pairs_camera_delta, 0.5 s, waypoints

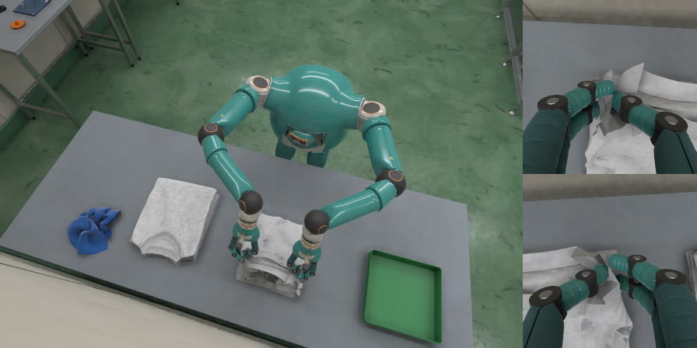R -66 278 1006, -15 82 55, -96 -26 12, 0, tips 0 -9 144, 12 7 146, -12 8 146. L 128 333 977, -14 83 55, -96 -25 14, 0, tips 0 7 144, 12 -3 145, -12 -7 147. Base. Camera 1218, 1 -47 -88

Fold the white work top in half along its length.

R: position x=+4 y=-23 z=-12 rotation rx=+0.3 ry=+0.2 rz=-0.1 thumb thumb_x=+0 thumb_y=+5 thumb_z=-2 index index_x=+0 index_y=-4 index_z=-2 middle middle_x=+0 middle_y=-5 middle_z=-2 | L: position x=+6 y=-23 z=-11 rotation rx=+0.5 ry=+0.0 rz=+0.0 thumb thumb_x=+0 thumb_y=-16 thumb_z=-9 index index_x=+0 index_y=+10 index_z=-5 middle middle_x=+0 middle_y=+15 middle_z=-7 | base forward=+0 left=+0 turn_left=+0.0
